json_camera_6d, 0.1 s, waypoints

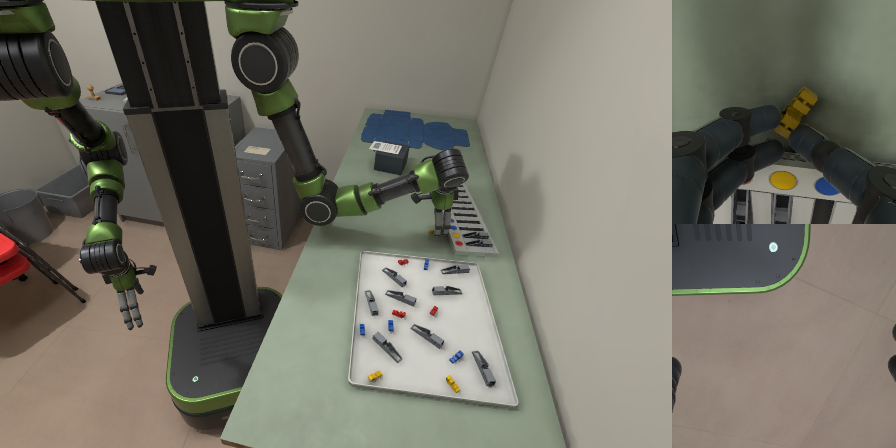R -580 239 999, 4 86 51, 36 46 -81, 126, tips 0 -75 146, 12 74 147, -12 74 147. L 304 18 1005, 10 85 52, 9 -53 84, 3, tips 0 12 145, 12 -10 147, -12 -7 146. Base. Camera 1476, 3 -79 -62
{"right": {"position": [-0.580, 0.239, 0.999], "rotation": [0.931, -0.214, 0.295, 0.362, 0.461, -0.810], "gripper": 0.126, "thumb": [0.000, -0.075, 0.146], "index": [0.012, 0.074, 0.147], "middle": [-0.012, 0.074, 0.147]}, "left": {"position": [0.304, 0.018, 1.005], "rotation": [-0.991, 0.033, 0.130, 0.093, -0.528, 0.844], "gripper": 0.003, "thumb": [0.000, 0.012, 0.145], "index": [0.012, -0.010, 0.147], "middle": [-0.012, -0.007, 0.146]}, "base": [0.000, 0.000, 0.000]}

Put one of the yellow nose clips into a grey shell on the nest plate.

{"right": {"position": [-0.580, 0.239, 0.999], "rotation": [0.932, -0.216, 0.293, 0.361, 0.454, -0.814], "gripper": 0.126, "thumb": [0.000, -0.075, 0.146], "index": [0.012, 0.074, 0.147], "middle": [-0.012, 0.074, 0.147]}, "left": {"position": [0.353, -0.017, 0.976], "rotation": [-0.901, 0.434, 0.019, -0.165, -0.382, 0.909], "gripper": 0.000, "thumb": [0.000, 0.005, 0.142], "index": [0.012, -0.005, 0.145], "middle": [-0.012, -0.004, 0.144]}, "base": [0.000, 0.000, -0.001]}
